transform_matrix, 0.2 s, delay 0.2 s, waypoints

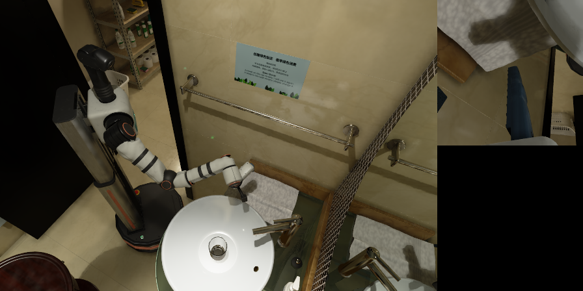R 512 -353 146, 26 30 -92, -86 -35 -36, 96. Camera 239 -904 1180, 20 60 -77, 95 -31 0
matrix: 0.428 -0.864 0.263 0.512 -0.889 -0.351 0.295 -0.353 -0.163 -0.360 -0.919 0.146; gripper: 0.096

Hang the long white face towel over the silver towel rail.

matrix: 0.592 -0.783 0.191 0.522 -0.806 -0.579 0.122 -0.340 0.015 -0.226 -0.974 0.104; gripper: 0.093
